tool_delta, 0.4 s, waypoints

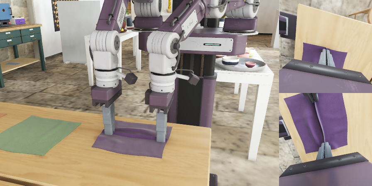R -93 363 672, 0 100 0, -27 0 -96, 2. L 61 363 629, 0 100 -1, -27 0 -96, 2. Camera 376, 0 34 94, 100 1 0

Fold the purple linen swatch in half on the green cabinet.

R500501480499501500502 L500501480499500500502
